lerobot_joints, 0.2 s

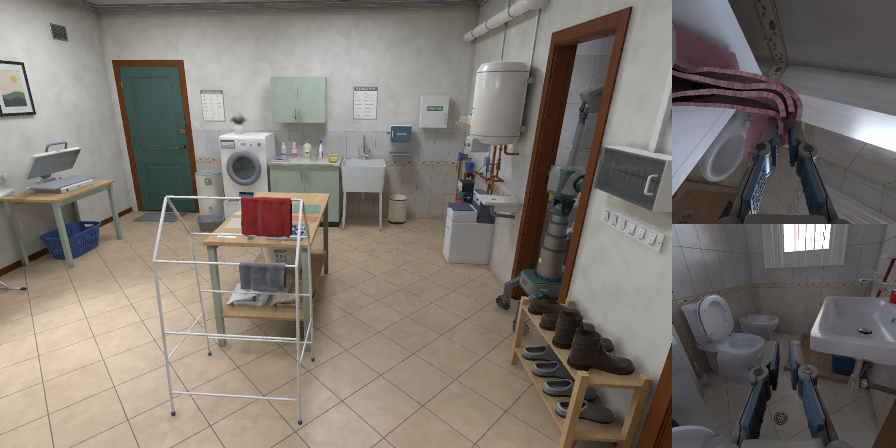R joints -1 -3 -11 130 -164 38 -17, 513 -91 968, 94 35 0, 35 -94 0, 10. L joints 46 37 13 75 -10 -72 -61, 593 724 1022, 48 73 -50, 26 42 87, 9. Torso joints 323. Base. Camera -1409 -2727 1711, -7 94 -32, 100 8 0
{"right_j1.pos": -1.1, "right_j2.pos": -3.2, "right_j3.pos": -10.9, "right_j4.pos": 130.4, "right_j5.pos": -164.1, "right_j6.pos": 37.8, "right_j7.pos": -16.6, "right_grip.pos": 11, "left_j1.pos": 46.4, "left_j2.pos": 37.1, "left_j3.pos": 12.5, "left_j4.pos": 75.1, "left_j5.pos": -9.6, "left_j6.pos": -72.3, "left_j7.pos": -61.1, "left_grip.pos": 9, "t1.pos": 323.1, "forward.pos": 0.0, "left.pos": 0.0, "turn_left.pos": 0.0}

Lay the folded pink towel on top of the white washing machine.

{"right_j1.pos": -0.9, "right_j2.pos": -3.3, "right_j3.pos": -10.8, "right_j4.pos": 130.5, "right_j5.pos": -164.1, "right_j6.pos": 38.0, "right_j7.pos": -16.5, "right_grip.pos": 11, "left_j1.pos": 42.4, "left_j2.pos": 33.8, "left_j3.pos": 13.0, "left_j4.pos": 80.2, "left_j5.pos": -12.3, "left_j6.pos": -74.2, "left_j7.pos": -58.9, "left_grip.pos": 5, "t1.pos": 321.7, "forward.pos": 0.2, "left.pos": 0.1, "turn_left.pos": 0.0}
